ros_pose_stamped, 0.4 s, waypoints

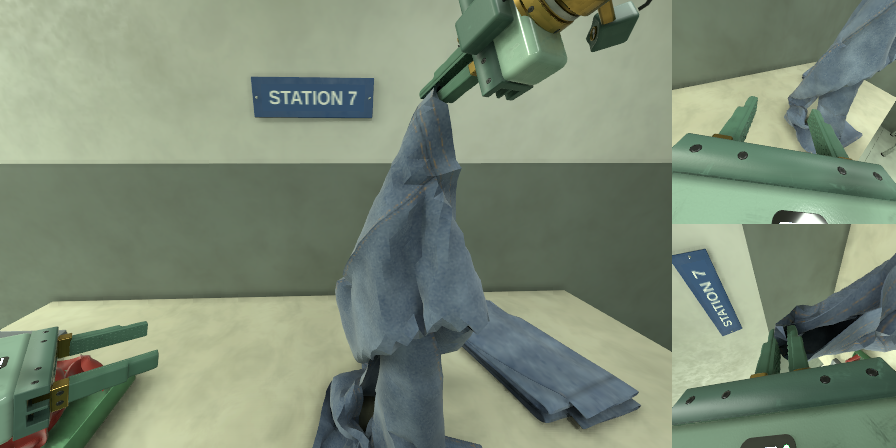R 506 -151 1454, 85 30 -42, -40 -14 -91, 11. L 429 248 1134, 67 -69 -25, -72 -70 0, 66. Base. Head -3 17. Camera 175 -5 1381, 95 -5 -30, -5 -100 0
right_pose: {position: {x: 0.5056, y: -0.1512, z: 1.4537}, orientation: {x: -0.688, y: 0.489, z: -0.309, w: 0.439}}
right_gripper: {position: 0.0105}
left_pose: {position: {x: 0.4290, y: 0.2477, z: 1.1340}, orientation: {x: 0.730, y: -0.307, z: 0.563, w: 0.238}}
left_gripper: {position: 0.0660}
base: {forward: 0.0000, left: 0.0000, turn_left: 0.000}
head: {pan: -0.050, tilt: 0.301}

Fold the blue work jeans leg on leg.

right_pose: {position: {x: 0.5050, y: -0.1512, z: 1.4549}, orientation: {x: -0.688, y: 0.488, z: -0.306, w: 0.441}}
right_gripper: {position: 0.0060}
left_pose: {position: {x: 0.4287, y: 0.2478, z: 1.1341}, orientation: {x: 0.730, y: -0.307, z: 0.563, w: 0.238}}
base: {forward: 0.0001, left: 0.0006, turn_left: 0.000}
head: {pan: -0.050, tilt: 0.302}
